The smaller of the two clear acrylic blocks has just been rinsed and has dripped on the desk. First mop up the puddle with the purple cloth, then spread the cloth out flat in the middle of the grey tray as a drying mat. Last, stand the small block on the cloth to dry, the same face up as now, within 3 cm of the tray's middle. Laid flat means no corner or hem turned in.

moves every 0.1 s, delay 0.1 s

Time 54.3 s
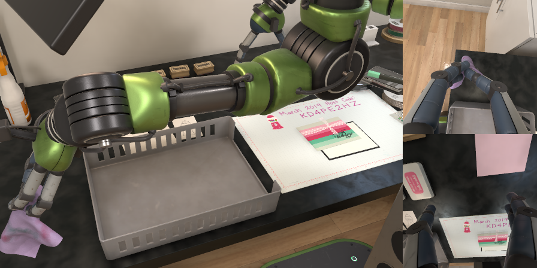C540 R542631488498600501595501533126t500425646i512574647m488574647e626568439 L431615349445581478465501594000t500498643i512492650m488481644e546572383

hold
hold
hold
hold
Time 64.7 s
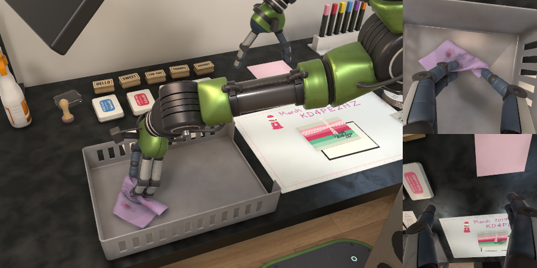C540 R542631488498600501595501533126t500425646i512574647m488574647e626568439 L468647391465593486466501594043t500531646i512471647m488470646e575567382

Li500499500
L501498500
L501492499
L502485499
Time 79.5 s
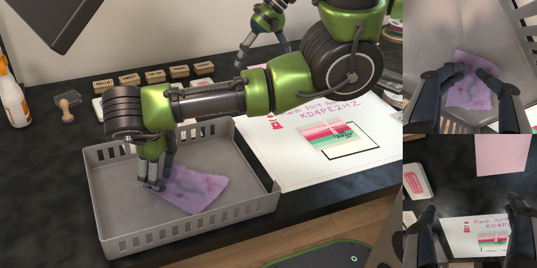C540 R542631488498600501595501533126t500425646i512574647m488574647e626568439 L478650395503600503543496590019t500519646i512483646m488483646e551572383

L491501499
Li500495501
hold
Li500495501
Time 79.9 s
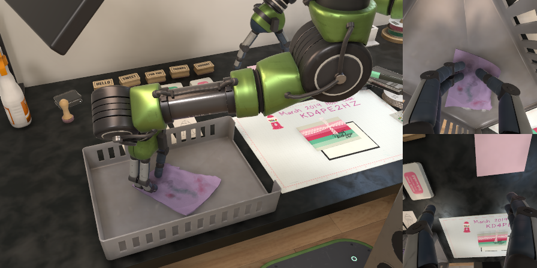C540 R542631488498600501595501533126t500425646i512574647m488574647e626568439 L475650395503600503543496590019t500519646i512483646m488482647e549572382

hold
hold
hold
L500501498
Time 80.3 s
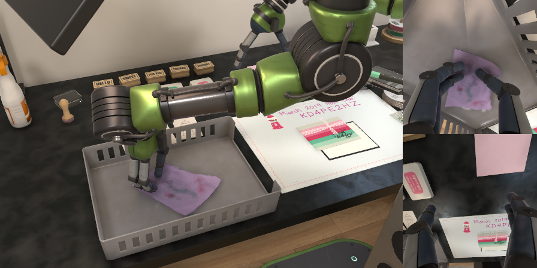C540 R542631488498600501595501533126t500425646i512574647m488574647e626568439 L475650395503600503543496590020t500519646i512482646m488482647e549572382

L498500495
L495501491i500496502
L492501487
L491501485
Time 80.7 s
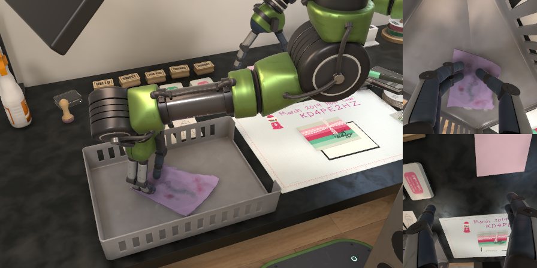C540 R542631488498600501595501533126t500425646i512574647m488574647e626568439 L474650394503600503543496590020t500519646i512482647m488482647e548572382

L491501485
L492501487
L495501491
hold
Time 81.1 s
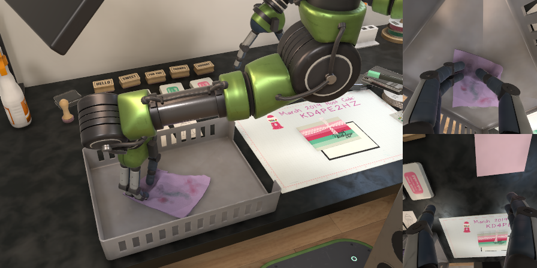C540 R542631488498600501595501533126t500425646i512574647m488574647e626568439 L471650390503600503543496590019t500519646i512483647m488482647e545572382

Li500495502
hold
Li500494501
hold
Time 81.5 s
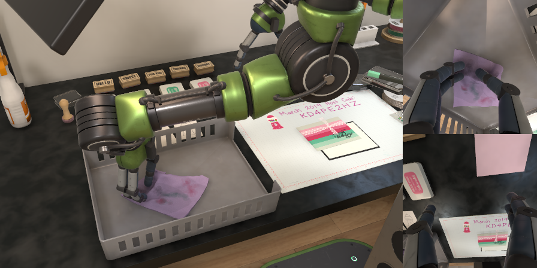C540 R542631488498600501595501533126t500425646i512574647m488574647e626568439 L471650389503600503543496590020t500519646i512482647m488482647e544572382

L501496500t500508500i500486501m500489500
L502489500t500516500i500476500m500478500
L503485502500502502500t500522500i500468498m500472499
L504485503499505507500i500482498m500484499
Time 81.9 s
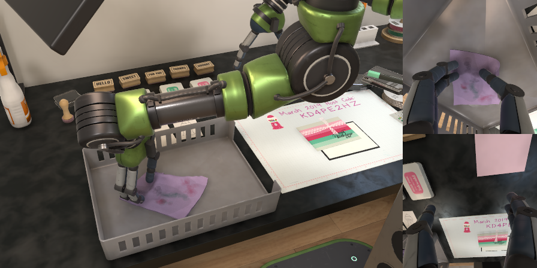C540 R542631488498600501595501533126t500425646i512574647m488574647e626568439 L471647389503600503544496590053t500533646i512461647m488464647e545573382

L506488505499508512500i500496499m500494499
L507491505499511516500i500505500m500501500
L507494506499512518500i500505501
L507495507499513518500
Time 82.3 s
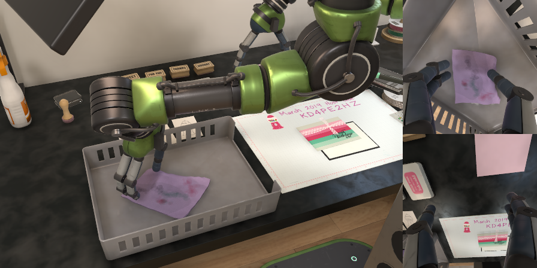C540 R542631488498600501595501533126t500425646i512574647m488574647e626568439 L472644391487599502553505584067t500542646i512457646m488458646e555572383

L507497507499513518500
L506498506500512517500i500501500
L506500505500509514500
L504501503500507510500
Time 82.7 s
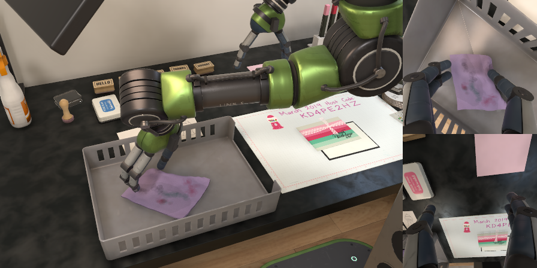C540 R542631488498600501595501533126t500425646i512574647m488574647e626568439 L474643393468595504562518576066t500542646i512459647m488459646e565570384

L503502502500504506500
hold
hold
hold
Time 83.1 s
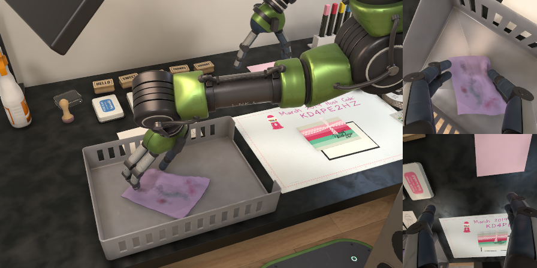C540 R542631488498600501595501533126t500425646i512574647m488574647e626568439 L474644394463593505564521574066t500542646i512459647m488459646e567570384

hold
L503502502
L504505504
L503508502
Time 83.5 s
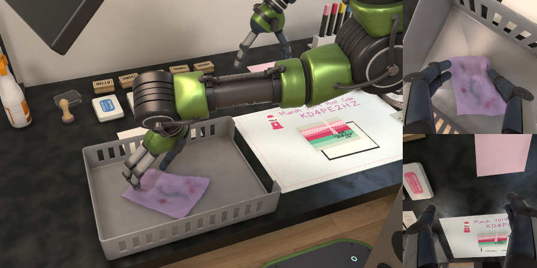C540 R542631488498600501595501533126t500425646i512574647m488574647e626568439 L474645395464593505564521574066t500542646i512459647m488459646e567570384

L501508499
L499507496
L499506495
hold
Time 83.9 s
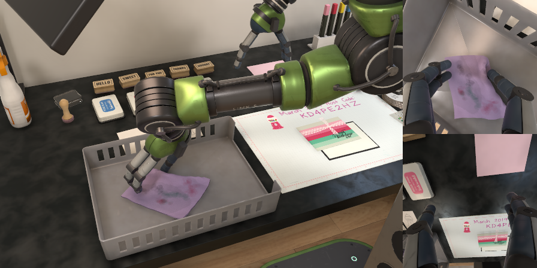C540 R542631488498600501595501533126t500425646i512574647m488574647e626568439 L474647394463593505564521574066t500542646i512459647m488459646e567570384

L500501497
hold
L501501499
hold
